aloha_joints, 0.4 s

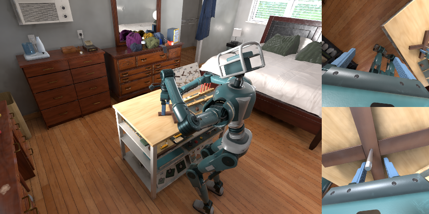R joints 82 23 -103 85 -97 73 19, 484 -83 27, 0 0 -100, 70 -71 0, 49. L joints 167 76 -132 112 -61 115 -121, 310 382 387, 0 0 -100, 39 -92 0, 110. Torso joints 377. Base. Camera -181 1126 978, 48 -68 -55, -81 -59 3
[2.922, 1.318, -2.305, 1.953, -1.068, 2.010, -2.111, 1.00, 1.424, 0.400, -1.800, 1.480, -1.685, 1.272, 0.336, 0.44, 0.377, 0.000, 0.000, 0.000]

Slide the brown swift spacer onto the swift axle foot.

[2.922, 1.320, -2.305, 1.956, -1.070, 2.008, -2.109, 1.00, 1.501, 0.551, -1.800, 1.695, -1.670, 1.309, 0.556, 0.48, 0.378, 0.000, 0.000, 0.000]
